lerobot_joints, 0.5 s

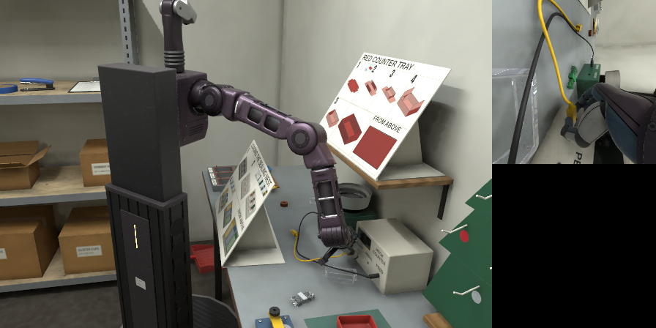R joints -9 83 -95 62 -98 -71 144, 155 -602 38, 50 -50 -71, 72 69 2, 5, tips 18 26 91, 15 49 91, 5 38 53, -9 36 47, -18 36 43. Torso joints 692. Base. Camera -879 -901 705, 78 52 -35, 56 -83 1
{"j1.pos": -8.8, "j2.pos": 83.3, "j3.pos": -94.6, "j4.pos": 62.0, "j5.pos": -98.3, "j6.pos": -71.2, "j7.pos": 144.2, "grip.pos": 6, "thumb_x.pos": 18.5, "thumb_y.pos": 26.0, "thumb_z.pos": 91.3, "index_x.pos": 15.3, "index_y.pos": 48.6, "index_z.pos": 91.2, "middle_x.pos": 5.3, "middle_y.pos": 37.9, "middle_z.pos": 52.6, "ring_x.pos": -8.9, "ring_y.pos": 36.1, "ring_z.pos": 46.7, "little_x.pos": -18.5, "little_y.pos": 35.5, "little_z.pos": 42.9, "t1.pos": 691.7, "forward.pos": 0.0, "left.pos": 0.0, "turn_left.pos": 0.0}

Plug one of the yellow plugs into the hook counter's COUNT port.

{"j1.pos": -8.5, "j2.pos": 83.1, "j3.pos": -94.4, "j4.pos": 61.1, "j5.pos": -98.5, "j6.pos": -71.0, "j7.pos": 144.7, "grip.pos": 0, "thumb_x.pos": 16.9, "thumb_y.pos": 48.7, "thumb_z.pos": 77.2, "index_x.pos": 20.4, "index_y.pos": 28.0, "index_z.pos": 75.0, "middle_x.pos": 5.3, "middle_y.pos": 37.9, "middle_z.pos": 52.5, "ring_x.pos": -9.0, "ring_y.pos": 36.3, "ring_z.pos": 46.3, "little_x.pos": -18.1, "little_y.pos": 35.5, "little_z.pos": 43.0, "t1.pos": 691.7, "forward.pos": 0.0, "left.pos": 0.1, "turn_left.pos": 0.0}
